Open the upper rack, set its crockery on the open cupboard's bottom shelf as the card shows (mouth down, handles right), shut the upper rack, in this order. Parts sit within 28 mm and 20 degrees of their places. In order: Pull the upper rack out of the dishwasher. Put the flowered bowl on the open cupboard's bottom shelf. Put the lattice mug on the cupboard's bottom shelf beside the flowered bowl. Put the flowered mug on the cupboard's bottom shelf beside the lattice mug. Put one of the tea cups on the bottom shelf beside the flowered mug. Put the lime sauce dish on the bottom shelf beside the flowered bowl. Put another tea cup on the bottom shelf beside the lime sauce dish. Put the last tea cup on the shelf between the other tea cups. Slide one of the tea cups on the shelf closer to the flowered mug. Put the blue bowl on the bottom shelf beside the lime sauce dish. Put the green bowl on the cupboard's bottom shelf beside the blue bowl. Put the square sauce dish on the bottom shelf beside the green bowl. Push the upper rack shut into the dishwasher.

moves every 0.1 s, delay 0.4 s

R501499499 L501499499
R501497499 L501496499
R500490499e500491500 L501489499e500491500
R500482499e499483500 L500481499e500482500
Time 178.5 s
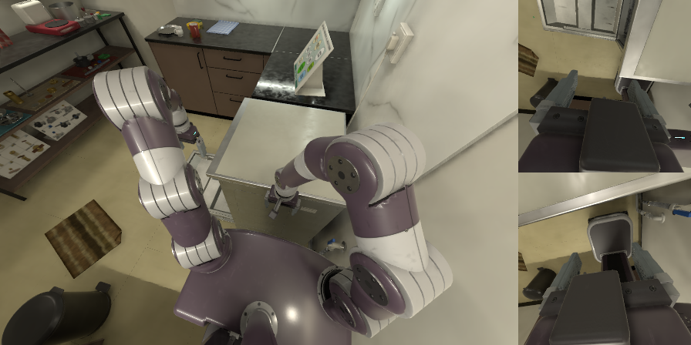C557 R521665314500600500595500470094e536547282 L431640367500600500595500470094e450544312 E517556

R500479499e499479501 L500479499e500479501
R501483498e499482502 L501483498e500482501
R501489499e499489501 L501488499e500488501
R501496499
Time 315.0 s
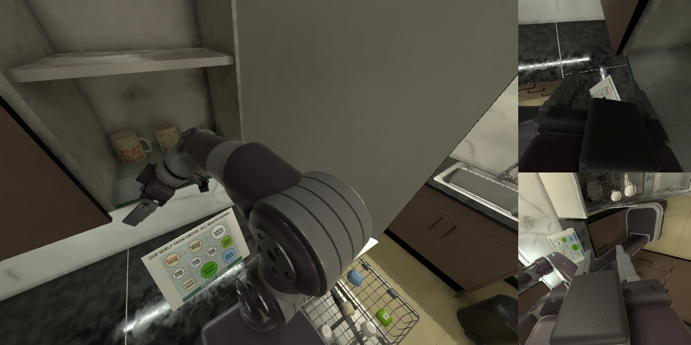C541 R625659185467571562534571438042e602568172 L425586317424564488485500599089e511539272 E560540

R500519500e500520500 L499519501e500520500
R499519501e500520500 L499521501e500520500
R499519501e499520500 L499520501e500520500
R499518501e499520500 L499519501e501520499
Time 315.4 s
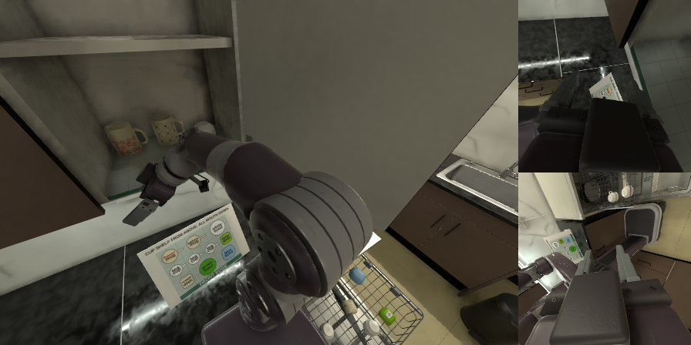C541 R625659185467571562534570438042e602568172 L425586317424564488485500599089e511539272 E560540

R500519500e500520500 L499520501e500520499
R500519501e500520500 L500519501e500520499
R500519501e500520500 L500519501e500520499
R499519501e500520500 L499520501e500520500
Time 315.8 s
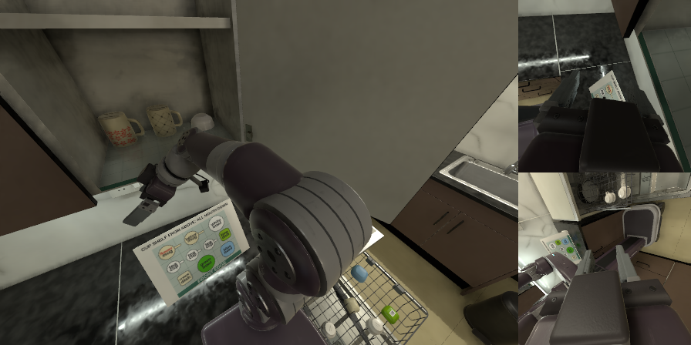C541 R625659185467571562534570438042e602568172 L425586317424564488485500599089e511539272 E560540

R499519501e500520500 L499520501e500520500
R499519500e500520500 L499520501e501520499
R500519500e500520500 L500520501e501520499
R500519501e500520500 L500520501e501520499
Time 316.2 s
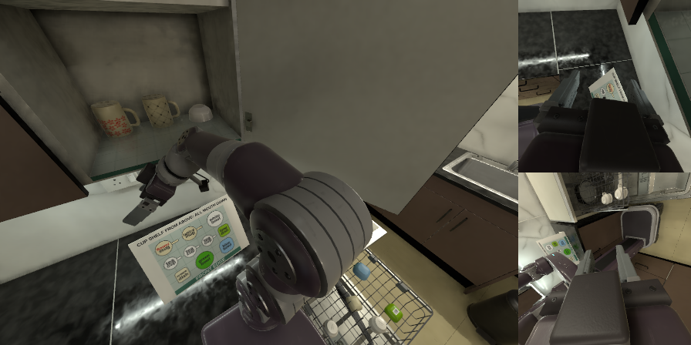C541 R625659185467571562534570438042e602568172 L425586317424564488485500599089e511539272 E560540

R499519501e500520500 L499519501e500520500
R499520501e500520500 L499520501e500521500
R500519500e500520500 L499520501e501521499
R500516500e498519501 L500517501e501521499
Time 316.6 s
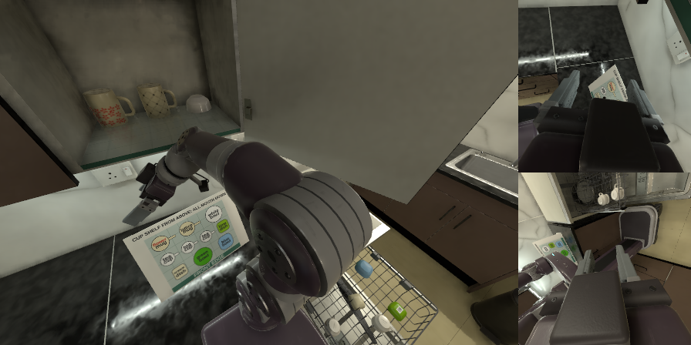C541 R625659184467571562534570438042e602568172 L425586317424564488485500599089e511539272 E560540

R499512501e498515501 L500513500e501518499
R499507501e499509501 L499508500e501511499
R500503501 L499504501
hold
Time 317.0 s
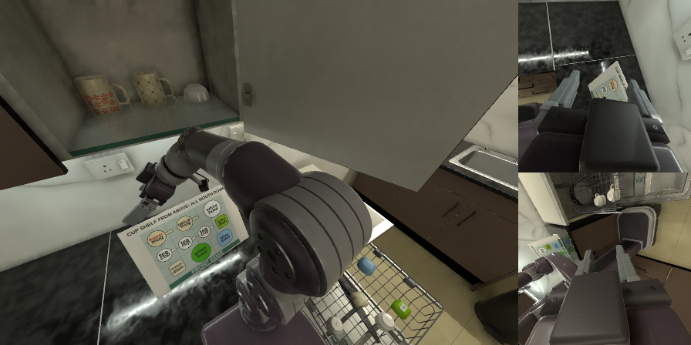C541 R625659185467571562534570438042e602568172 L425585318424564488485500599089e511539272 E560540

hold
hold
R499500500 L508509507494505498496
L518519515488510496500
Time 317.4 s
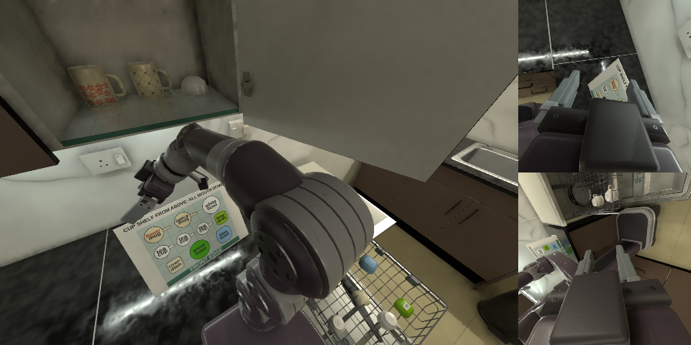C541 R625657185467571562534570438042e601567172 L425584317424564488485500599089e511539272 E560540

L527527522484515494500
L533531526481519493500
L536532527480521494500
L537531526480522495500
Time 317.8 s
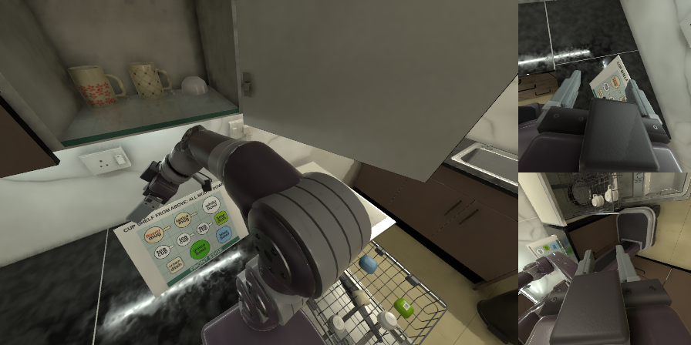C541 R625657185467571562534570438042e601567172 L427587320425565488490506599085e511539272 E560540

L539530524481524496500
L540529523481525497500
L540527521482525498500
L541526519483526499500
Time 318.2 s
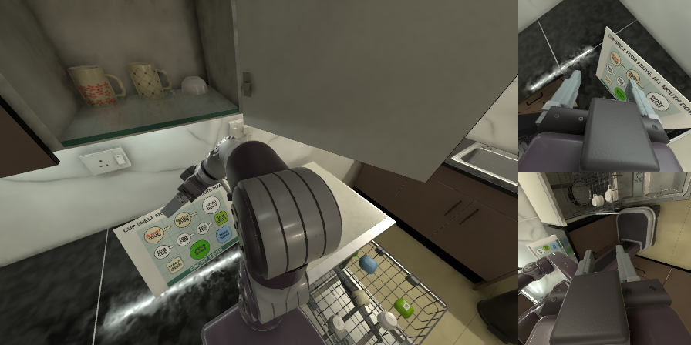C541 R625657184467571562534570438042e601567172 L442600330427568490519534592085e505538274 E560540

L541526517484527500500
L541525515485527500500
L541524512486527501500
L541524509486527501500
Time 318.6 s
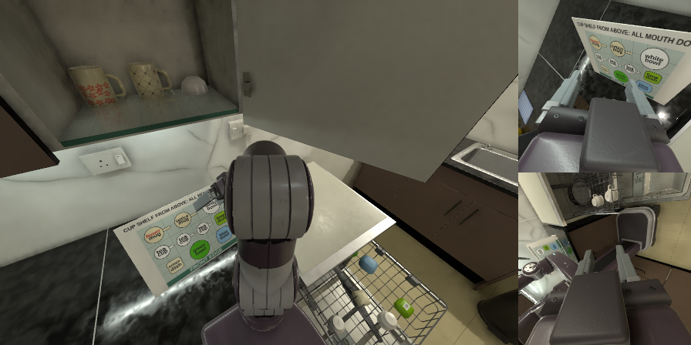C541 R625657184467571562534570438042e601567172 L461612340426567498550557565085e502538281 E560540

L542524507487528502500
L542524505488528502500
L542523503488528502500
L541523501488528503500
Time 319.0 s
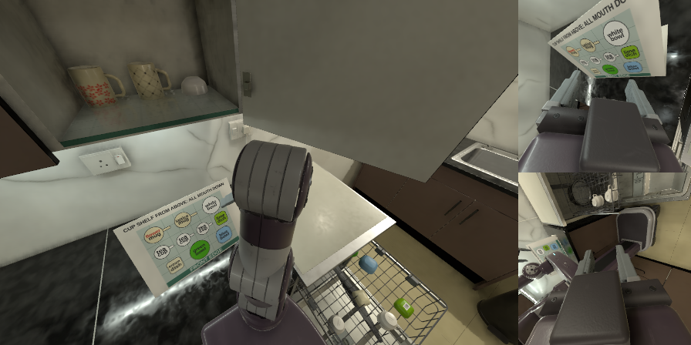C541 R625657184467571562534570438042e601567172 L479623346426566514567570525085e504539289 E560540

L541524499489529503500
L541525496489529503500
L541524493489529503500e520507499
L540524491489529503500e520508497
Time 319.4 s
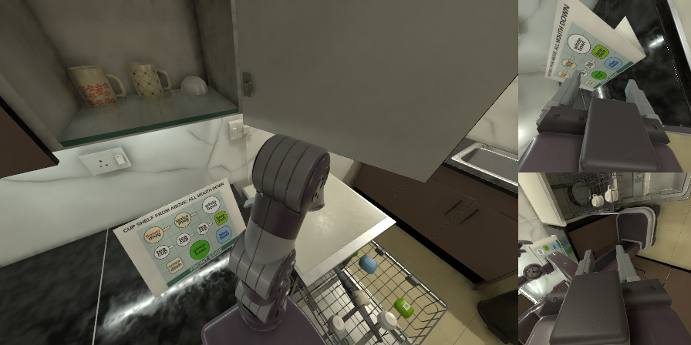C541 R625657184467571562534570438042e601567172 L498633347432566532564575483085e511540295 E560540

L539524489490529503500e521508496
L539525487490529503500e522508495
Re500500500 L539526484489530503500e520509493
L538526482489530503500
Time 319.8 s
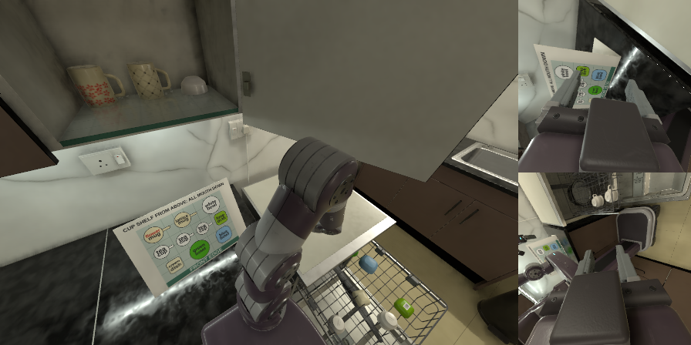C541 R625657184467571562534570438042e601567172 L517643345445568549543573447085e520543297 E560540

L536526479490529503500
L536527477489529503500
L534527474488529503500
L533527472488529504500
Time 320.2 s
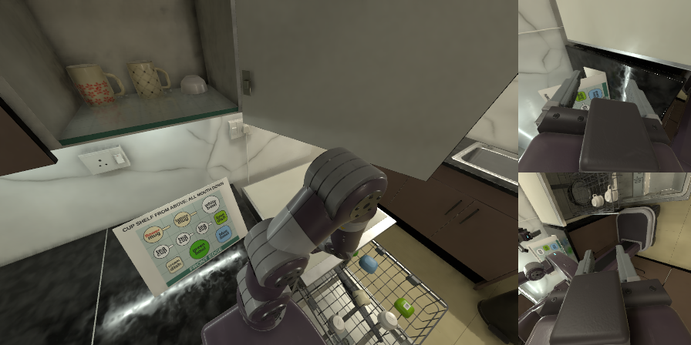C541 R625657184467571562534570438042e601566172 L534654338464573558509565424085e531547295 E560540

L531527470488529504500
L530528468487529503500
L528529466486528504500
L525528465486528504500
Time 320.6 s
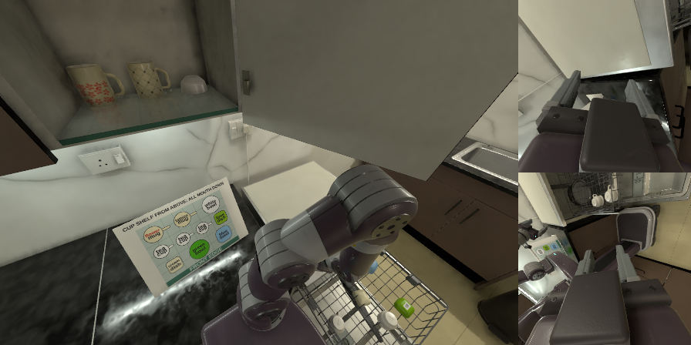C541 R625657185467571562534570438042e601566172 L550665327485580558470552420085e540552291 E560540

L523528464486528504500
L521527463486528504500
L520527464485528505500
L518526465485528505500
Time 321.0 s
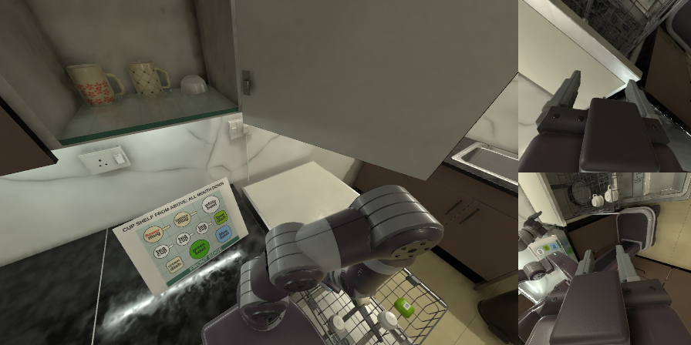C541 R625657185467571562534570438042e601566172 L563678313501589545434534433085e549558286 E560540

L516525468485527505500
L515525469485527505500
L514524473485527505500
L513523476485528505500
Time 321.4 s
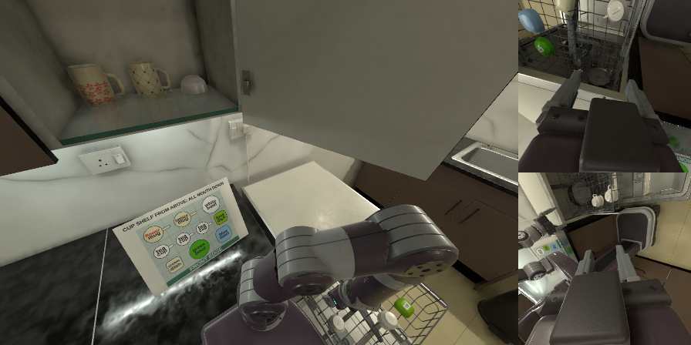C541 R625657185467571562534570438042e601566173 L572691297508597524409517461085e556565283 E560540

L511521482485527506500
L510521487485527506500
L509522493486527506500
L507522499486527507500
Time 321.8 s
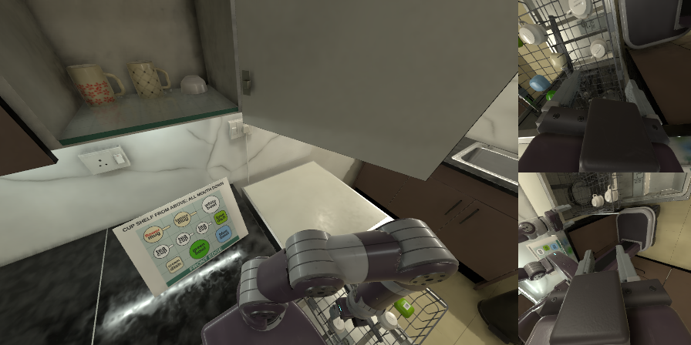C541 R625657185467571562534570438042e601566173 L578702284504600501400504500085e564575284 E560540

L505522506486527507500
L503522511487525507500
L500523513488522507500
L498524513490518506500
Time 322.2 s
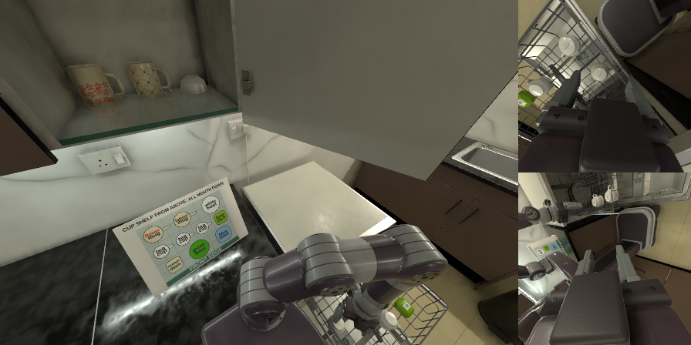C541 R624657185467571562534570438042e600566172 L582713279489598481409497541085e572587288 E560540

L498526509494512504500
L498527505498506501500
L498524502
L499519501500500499500
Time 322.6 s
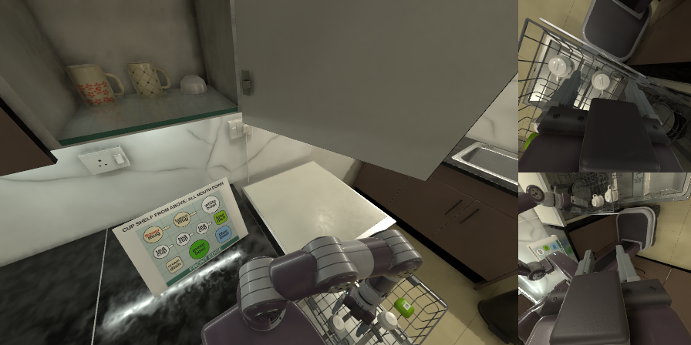C541 R624657185467571562534570438042e600566172 L584723284468590471430499572085e577604296 E560540

L500510500
L500503500
hold
hold
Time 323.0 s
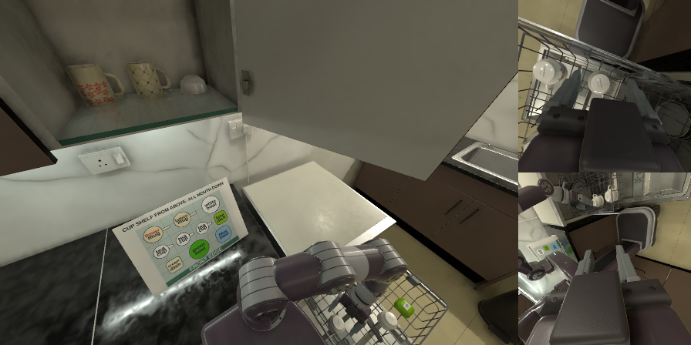C541 R624657184467571562534570438042e600566172 L583734286463588470437500578085e578619298 E560540

hold
hold
L499498500
hold
hold
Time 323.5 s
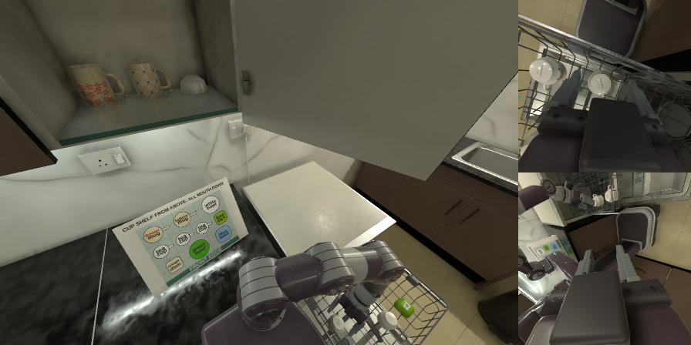C541 R624657185467571562534570438042e600566172 L583736286464588470437500577085e578621298 E560540

L499499500
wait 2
L500505499
L500511499500499500500
L500515499
L500518500
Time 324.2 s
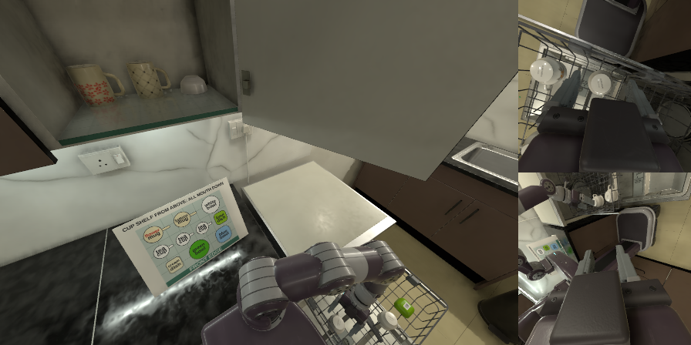C541 R624657185467571562534570438042e600566172 L583736286464588470437500577085e578621298 E560540

L500518500
L499518500
L499518500
L499518500
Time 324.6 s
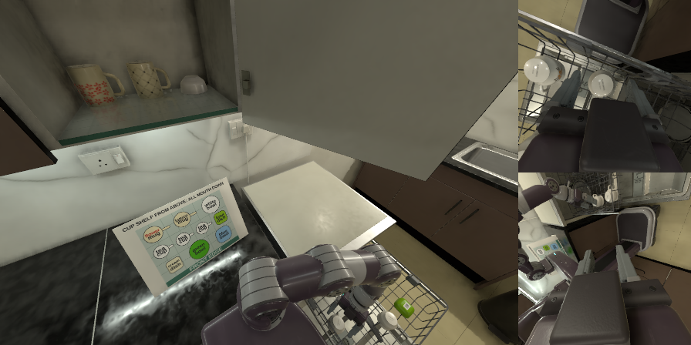C541 R624657185467571562534570438042e600566172 L584741285463588470436500577085e578626298 E560540

L499515500
L499512500
L499506500
hold
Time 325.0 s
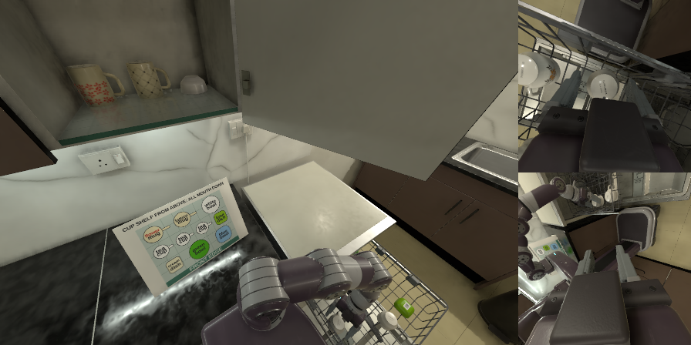C541 R624657185467571562534570438042e600566172 L584750285463588470436500577085e577635297 E560540

hold
hold
L500499501500500500460
L500500501500500499460
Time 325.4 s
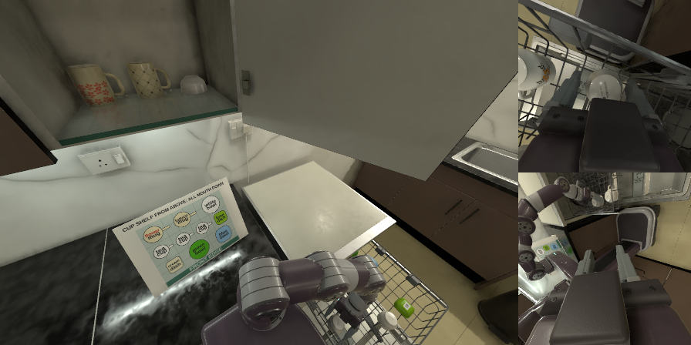C541 R624657185467571562534570438042e600566172 L584754285464588470436500577085e576641297 E560540

L500500501500500499460
L499499501500500500490
L499499501500500500490
L499499500500500500490
hold
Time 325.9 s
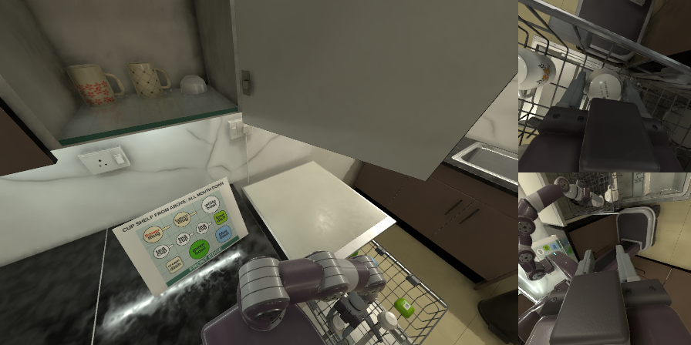C541 R624657185467571562534570438042e600566172 L584754285464588470436500577063e576641297 E560540

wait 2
L499492500
L499484500
L500476500
L499469500
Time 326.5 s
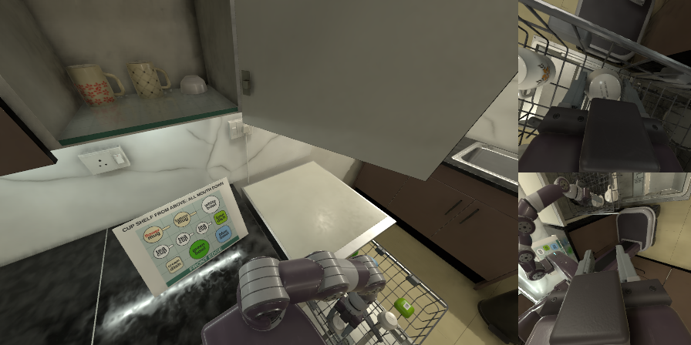C541 R624657185467571562534570438042e600566172 L584754285464588470436500577062e576641297 E560540

L499462501
L499459500
L500457498501500500500
L500456495502499499500
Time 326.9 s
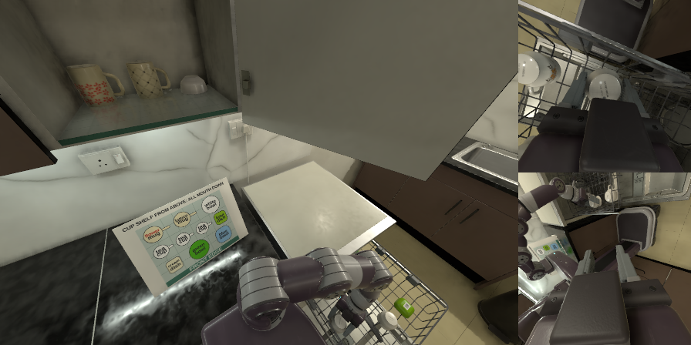C541 R624657185467571562534570438042e600566172 L584746285464589470436500577062e577634297 E560540

L503455488506496496500
L505454481510492493500
L506451479512487490500
L506448482512483487500
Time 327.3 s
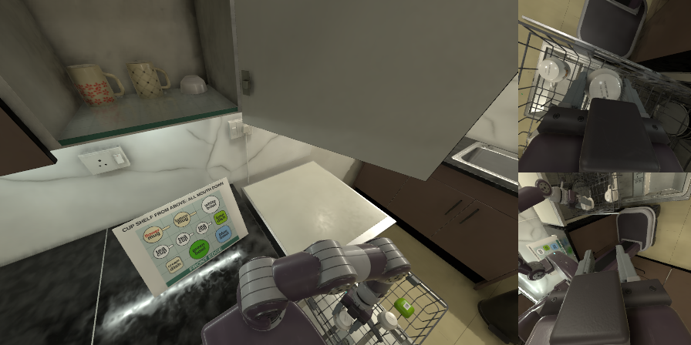C541 R624657184467571562534570438042e600566172 L584728285466589471435500576062e578616297 E560540

L506447492510479486500
L505448502507475486500
L504452511505473487500
L504456518503473488500
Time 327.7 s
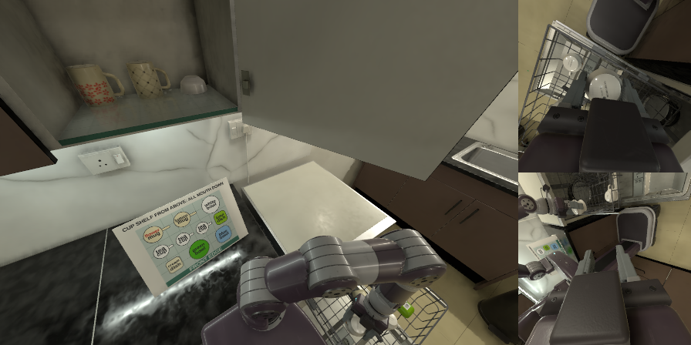C541 R624657185467571562534570438042e600566172 L587708277482597482424498565062e574591288 E560540

L503459525501472489500
L501462530500472490500
L500464535500471489500
L498467538500471489500
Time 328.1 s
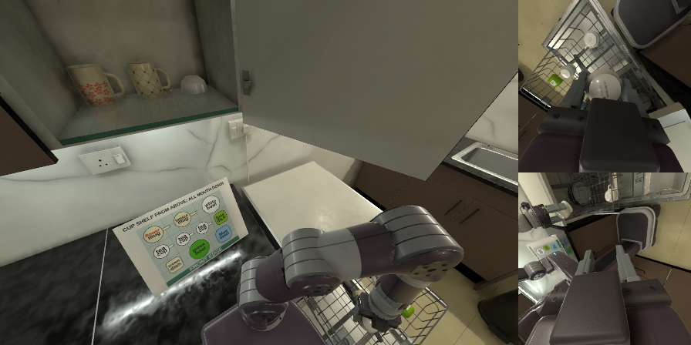C541 R624657185467571562534570438042e601566172 L590685279509599491406512531062e559567284 E560540

L495469540500472490500
L493470543500471490500
L491472545500471490500
L489472547500470490500
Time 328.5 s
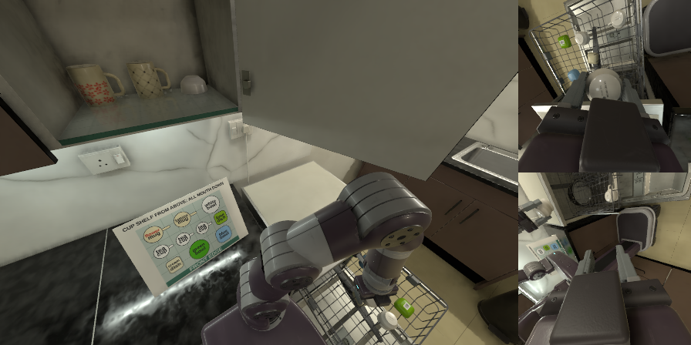C541 R625657185467571562534570438042e601566172 L591668292528596498405528489062e543553288 E560540

L485473547499471490500
L482475548499471490500
L479475548500471490500
L476475548500470490500
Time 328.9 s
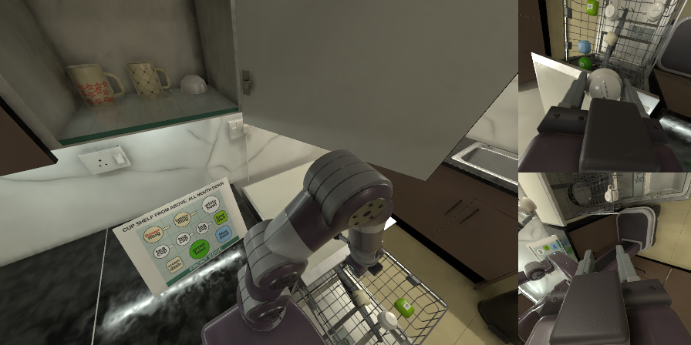C541 R625657185467571562534570438042e601566172 L588655311541590512424541450062e529545291 E560540

L472476548501470490500
L469477547501471490500
L466476546501471490500
L461476545502470490500
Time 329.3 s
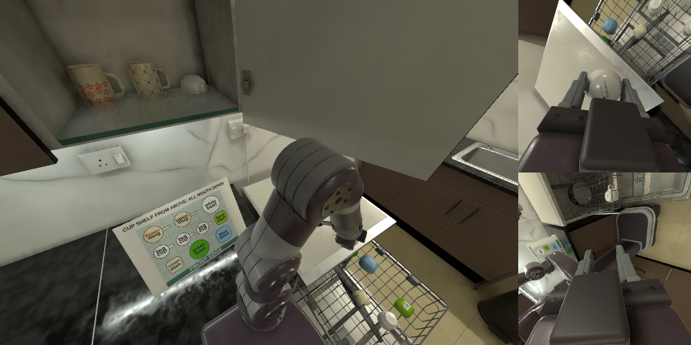C541 R625657184467571562534570438042e601566172 L580642331546584530460549423062e517541292 E560540

L458477542502470490500
L456477540502471490500
L451476537503470490500
L448476534503470490500
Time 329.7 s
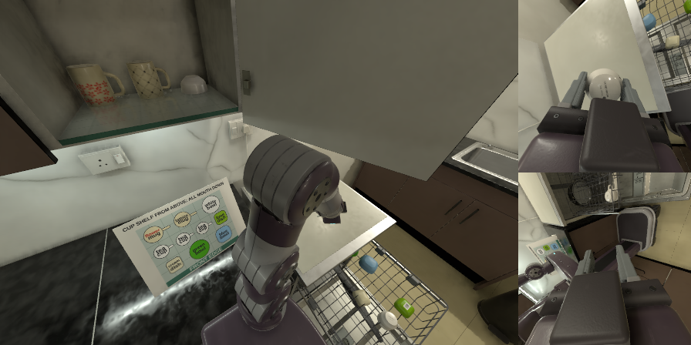C541 R625657184467571562534570438042e601566172 L566631351541576550506552415062e508538289 E560540

L446477530503471490500
L444477527504471490500
L442478523504471491500
L440478519504470491500
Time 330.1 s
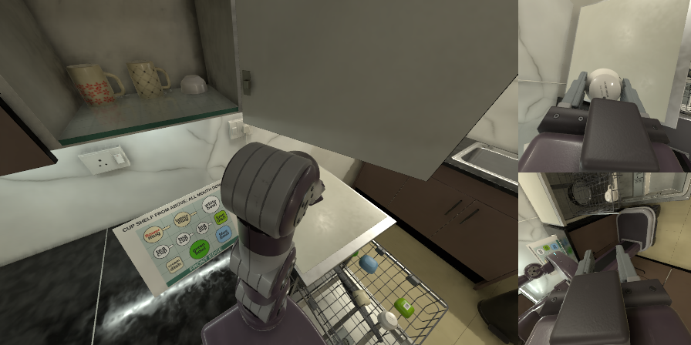C541 R625657184467571562534570438042e601566172 L546621367527569567550550429062e502537284 E560540

L437479514505470491500
L436480509505471492500
L436480504504471492500
L436481499504471492500
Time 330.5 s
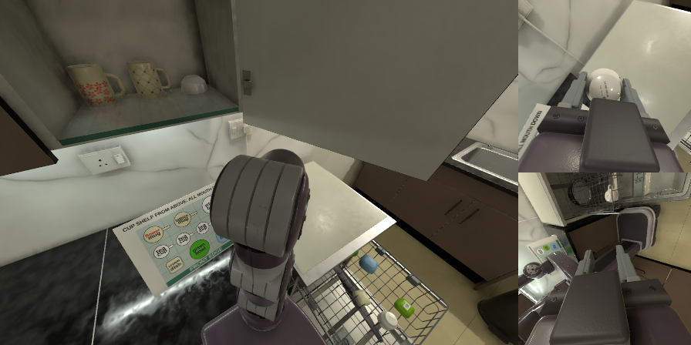C541 R625656184467571562534570438042e601566172 L522611378506563577582542460062e500537278 E560540

L436483494505470492500
L436484490505470492500
L438484485504471493500
L438486479503470492500
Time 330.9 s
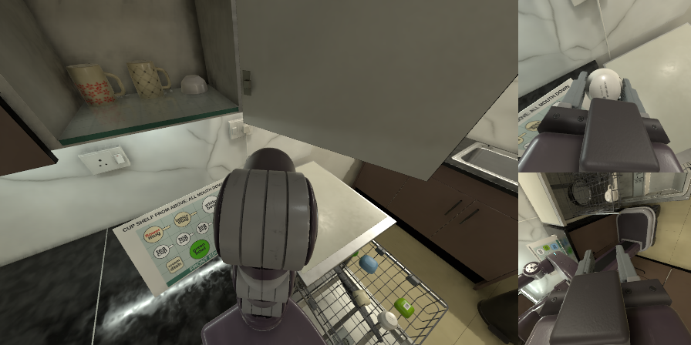C541 R625656184467571562534570438042e601566172 L494603380480559578595530501062e501538274 E560540

L440488474503470492500
L442490471503470492500
L445492466503470492500
L449494462502470492500
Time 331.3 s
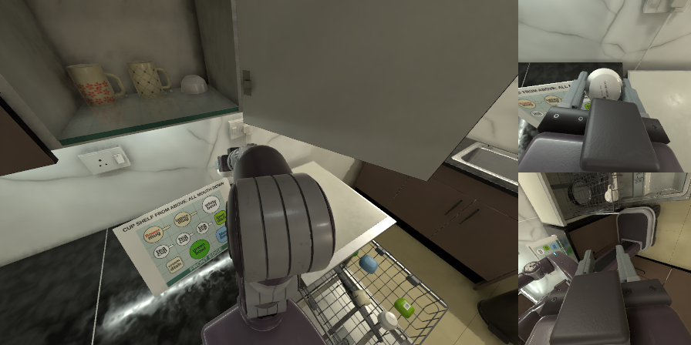C541 R625656184467571562534570438042e601566172 L467597374455559567588516544062e504538273 E560540

L453496459501470491500
L456499456500470490500
L459502452499471489500
L463504449498471488500
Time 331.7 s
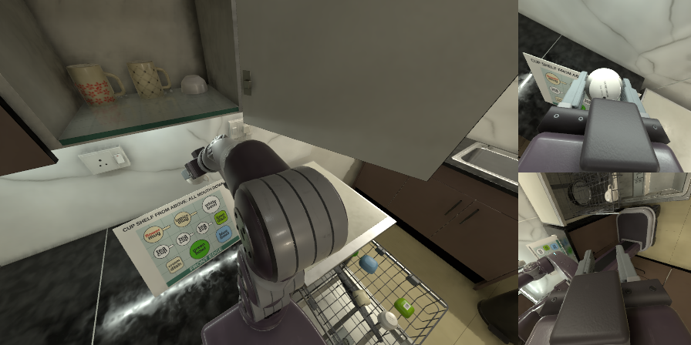C541 R625656184467571562534570438042e601566172 L442594360439564546561502579062e506538274 E560540

L468506448497473487500
L472509449497475486500
L478509455496480488500
L484507465496486491500
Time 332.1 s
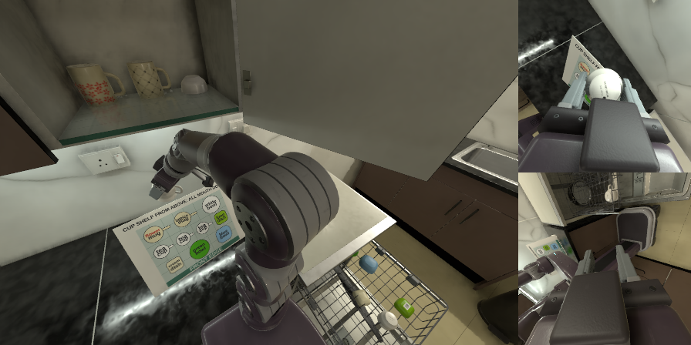C541 R625656184467571562534570438042e601566172 L424595339437576518521495598062e506537278 E560540

L491503481498492495500
hold
hold
hold
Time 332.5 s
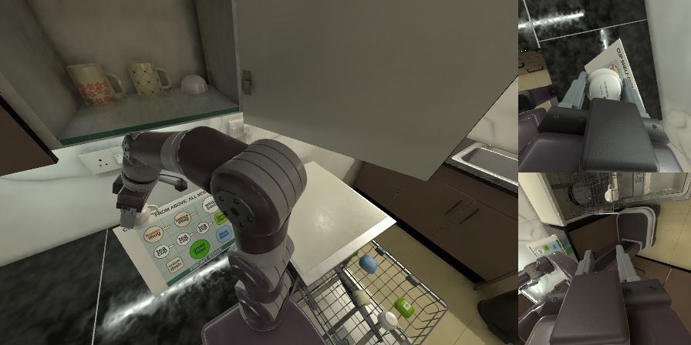C541 R625656184467571562534570438042e602566172 L414599318451587496488498599062e500537285 E560540

L499500501
Re501499500 Le499496501
R500497501 L499497500
R500493501e500493500 L500493500e499493500
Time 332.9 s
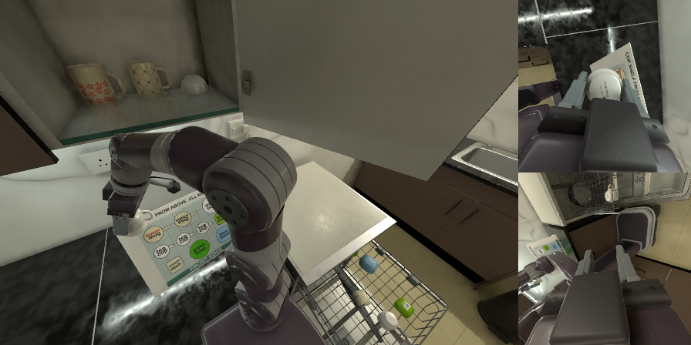C541 R625656184467571562534570438042e601566172 L412599315454588492483500599062e498537286 E560540

R500489500e500489500 L500489501e500489500
R500485500e501484499 L500484501e499484501
R500481500e500481500 L500481501e499481500
R500477501e499478501 L500477500e500479500
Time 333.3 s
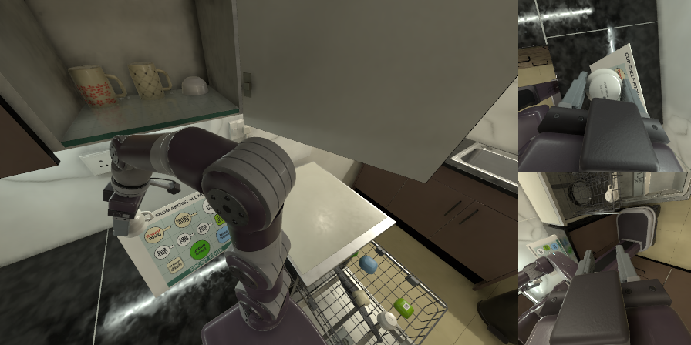C541 R625657185467571562534570438042e602567172 L412600315454588492483500599062e497538286 E560540

R500473501e498476501 L500474500e500479500
R500474500e498477501 L500475501e500479500
R500479500e500479500 L500478501e499479501
R500479501e500479500 L500479500e499480500
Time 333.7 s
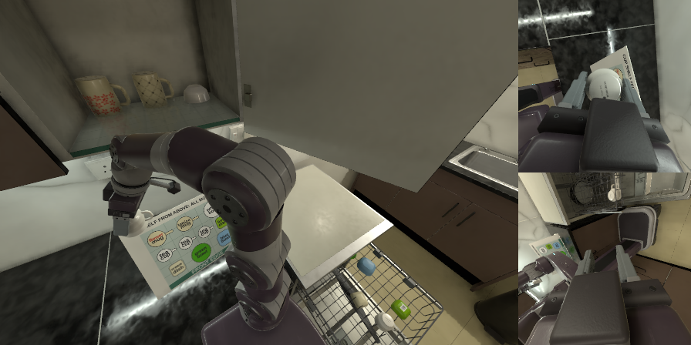C541 R625657185467571562534570438042e601568172 L412600315454588492483500599062e497539286 E560540

R500480501e500480500 L500480500e500480500
R500480500e500480500 L500480501e499480500
R500479500e500480500 L500479501e499480500
R500479501e500480500 L500479501e500480500
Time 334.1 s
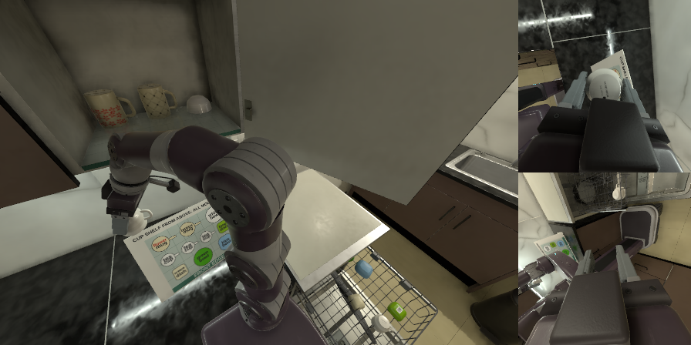C541 R625656185467571562534570438042e601567172 L412599315454588492483500599062e498538286 E560540

R500481501e500481500 L500481500e500480500
R500480500e500480500 L500480500e500480500
R500480500e500480500 L500480501e500480500
R500480500e500480500 L500480501e499480500
